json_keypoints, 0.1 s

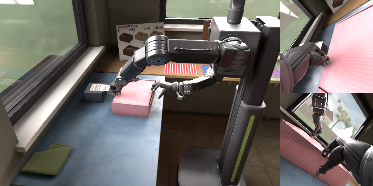R 414 -5 79, 74 -2 -67, 67 -2 74, 46, tips 8 -10 103, 19 47 107, 3 49 106, -11 46 103, -23 41 92. L 606 58 90, 6 -7 -100, -62 78 -9, 0, tips 11 -56 95, 17 -34 102, 3 -39 102, -10 -42 102, -23 -44 91. Base. Camera 295 1093 753, 15 -84 -52, -98 -17 -1
{"right": {"points": [324.8, -2.2, 159.4, 392.1, -4.4, 54.8, 436.0, -5.8, 103.7], "thumb": [8.2, -10.2, 102.9], "index": [18.7, 47.0, 106.8], "middle": [2.8, 49.2, 106.5], "ring": [-10.5, 46.1, 102.8], "little": [-22.6, 41.4, 91.9]}, "left": {"points": [598.6, 66.4, 209.3, 599.4, 66.2, 88.9, 611.9, 50.7, 90.6], "thumb": [10.5, -55.9, 95.4], "index": [17.1, -34.4, 102.3], "middle": [2.8, -39.0, 101.9], "ring": [-10.5, -42.1, 102.4], "little": [-23.2, -44.2, 91.4]}, "base": [0.0, 0.0, 0.000]}

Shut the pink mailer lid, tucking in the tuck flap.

{"right": {"points": [312.7, -1.2, 157.4, 380.5, -3.5, 53.6, 422.5, -4.9, 99.8], "thumb": [8.2, -10.2, 102.7], "index": [18.2, 44.1, 105.8], "middle": [3.0, 47.0, 105.6], "ring": [-10.3, 44.7, 102.2], "little": [-22.5, 41.4, 91.9]}, "left": {"points": [585.1, 70.9, 205.6, 585.3, 71.0, 85.2, 597.8, 55.5, 86.8], "thumb": [16.9, -69.5, 85.5], "index": [15.4, -22.0, 95.0], "middle": [4.0, -36.1, 100.3], "ring": [-10.5, -42.2, 102.5], "little": [-23.3, -44.1, 91.4]}, "base": [-0.2, -0.1, 0.000]}
